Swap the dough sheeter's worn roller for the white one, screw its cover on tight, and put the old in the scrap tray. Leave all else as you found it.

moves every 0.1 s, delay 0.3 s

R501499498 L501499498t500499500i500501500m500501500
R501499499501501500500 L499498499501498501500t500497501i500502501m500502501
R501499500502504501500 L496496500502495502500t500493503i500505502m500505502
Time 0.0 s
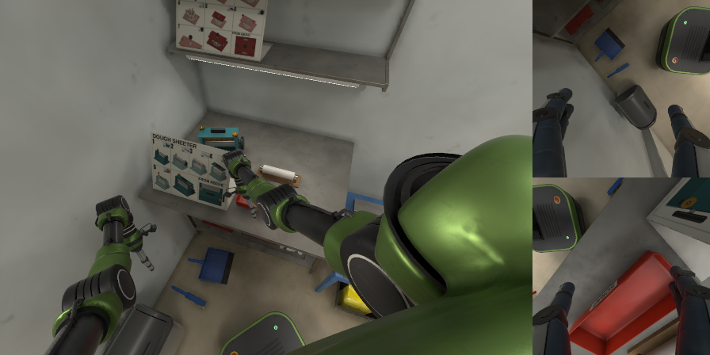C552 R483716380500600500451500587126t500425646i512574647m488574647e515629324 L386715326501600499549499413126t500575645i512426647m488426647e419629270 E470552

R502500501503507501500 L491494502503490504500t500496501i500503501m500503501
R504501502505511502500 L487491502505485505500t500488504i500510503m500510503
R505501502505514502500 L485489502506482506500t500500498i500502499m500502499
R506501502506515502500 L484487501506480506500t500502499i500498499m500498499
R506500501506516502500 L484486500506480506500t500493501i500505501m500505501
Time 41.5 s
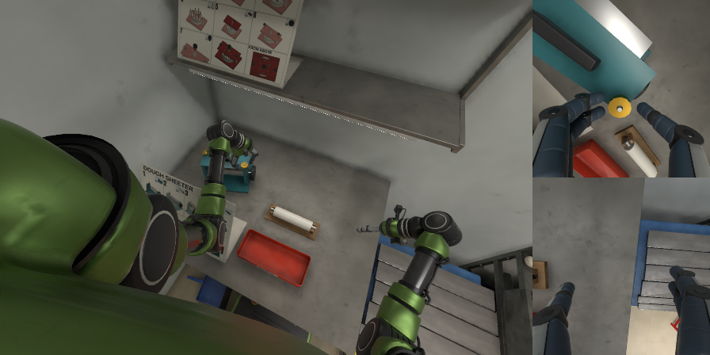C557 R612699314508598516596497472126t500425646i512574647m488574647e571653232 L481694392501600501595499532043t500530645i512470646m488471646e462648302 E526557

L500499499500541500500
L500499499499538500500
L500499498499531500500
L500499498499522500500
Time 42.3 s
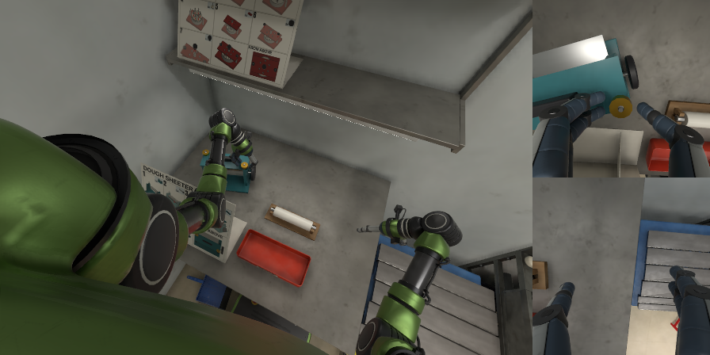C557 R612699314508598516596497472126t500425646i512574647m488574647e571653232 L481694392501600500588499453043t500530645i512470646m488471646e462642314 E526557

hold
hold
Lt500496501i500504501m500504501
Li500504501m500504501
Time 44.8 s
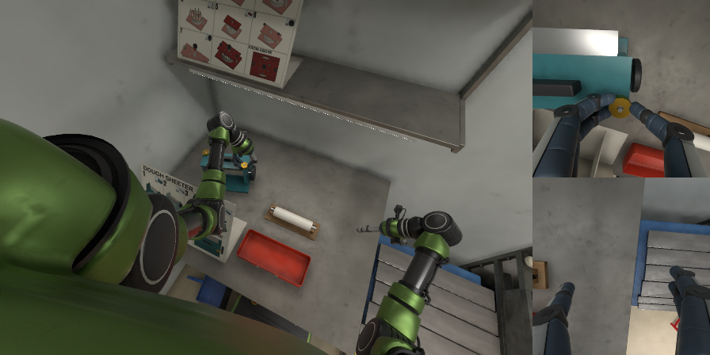C557 R612699314508598516596497472126t500425646i512574647m488574647e571653232 L481694392501600500599499489020t500519644i512484646m488481646e461645308 E526557

L500498499500477499500t500469483i500525488m500528488
L500497499501477500500t500467482i500526487m500529487
L500497499501477500500
L500497499501478500500
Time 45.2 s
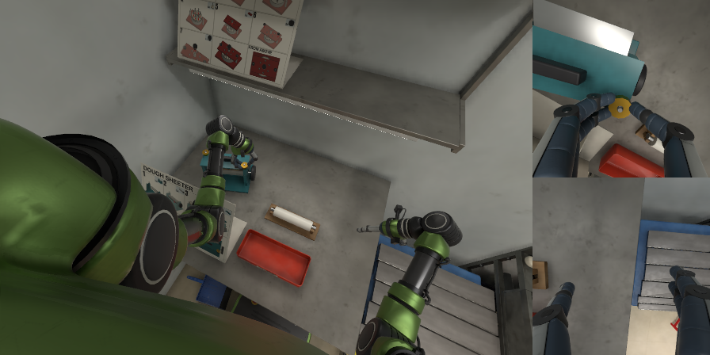C557 R612699314508598516596497472126t500425646i512574647m488574647e571653232 L481694392501600500599499515020t500519644i512484646m488481646e461647303 E526557

L500497499501478500500
L501497499500478500500
L501497499500477500500
L500497499501477499500
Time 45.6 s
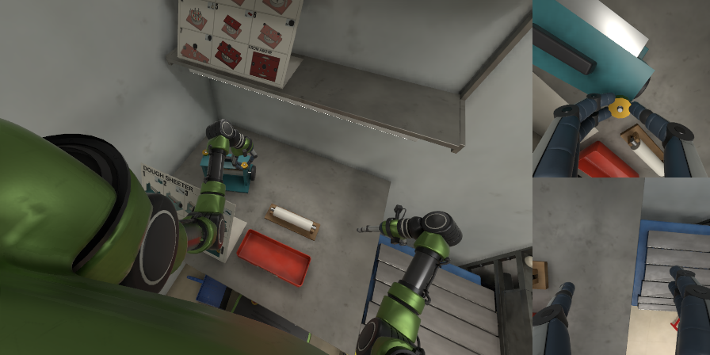C557 R612699314508598516596497472126t500425646i512574647m488574647e571653232 L481694392501600500591499541019t500519644i512484646m488481646e462649299 E526557

L500497499501477499500
L500497499501477500500
L500497499500478500500
L500496499501478500500
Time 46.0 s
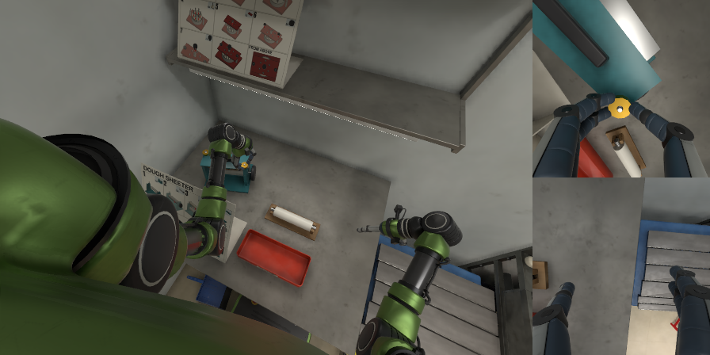C558 R612699314508598516596497472126t500425646i512574647m488574647e571653232 L481694392501600500577499564019t500519644i512484646m488481646e462650295 E526557

L500496499501478500500
L501496499501477500500
L501496499501479500500
L501496499501482500500
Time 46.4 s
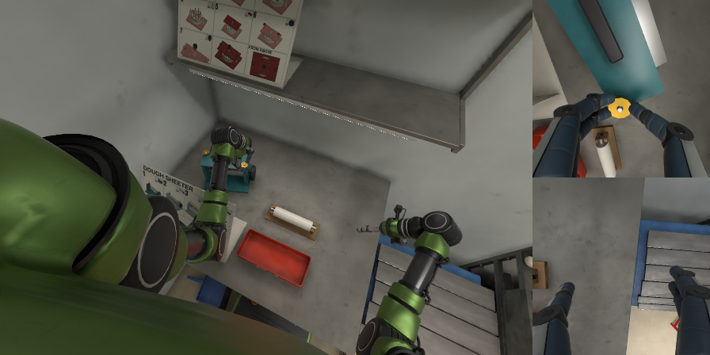C557 R612699314508598516596497472126t500425646i512574647m488574647e571653232 L481694392501600500558499581019t500519644i512484646m488481646e463651293 E526557

L501496499500487500500
hold
L501496499500497500500
hold
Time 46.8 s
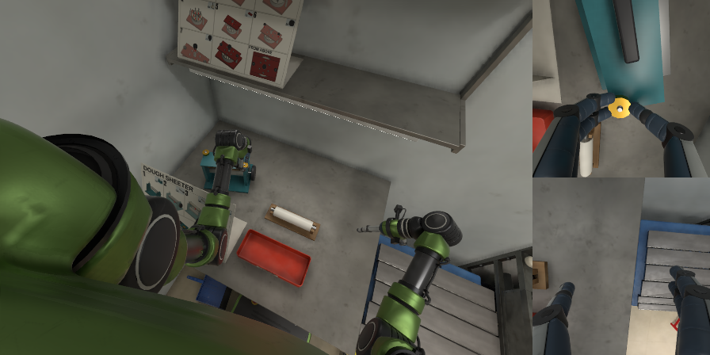C557 R612699314508598516596497472126t500425646i512574647m488574647e571653232 L481694392500600501537499593019t500519644i512484646m488481646e464651291 E526557

hold
Lt500475488i500521491m500523491
Lt500491497i500508498m500508498
Lt500501500i500499500m500499500
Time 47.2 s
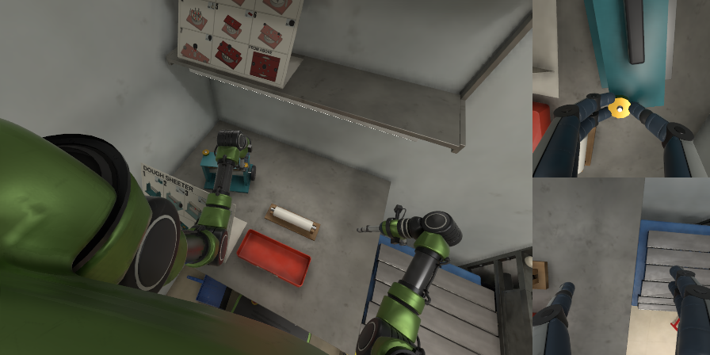C558 R612699314508598516596497472126t500425646i512574647m488574647e571653232 L481694392500600500533500595019t500519644i512484646m488481646e464651291 E526557

L501497499t500502500i500498500m500498500
Lt500503499i500497499m500498499
Lt500504500i500497499m500497499
Lt500509500i500490499m500492499
Lt500507501i500489500m500493500
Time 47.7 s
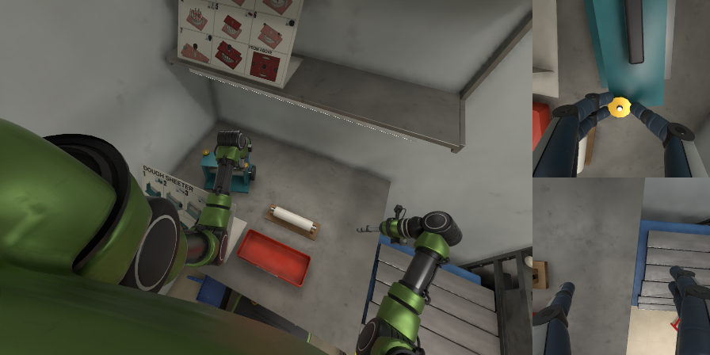C557 R612699314508598516596497472126t500425646i512574647m488574647e571653232 L481693392500600501533499595025t500521645i512480647m488477647e464651291 E526557

Lt500505501i500492500m500496500
Li500498501
L499499499500501500500
L500500499500508500500t500501500
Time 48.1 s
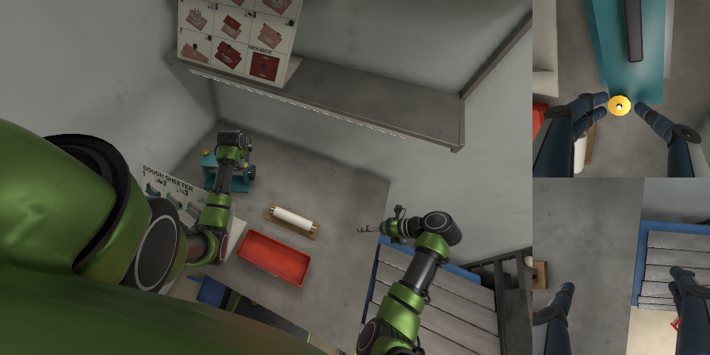C557 R612699314507598516596497472126t500425646i512574647m488574647e571653232 L482693392500600501533499594041t500529645i512471646m488471646e464651292 E526557

L500500498500516500500i500501500
L500500498500527500500
L500500498500535500500
L499500499500540500500
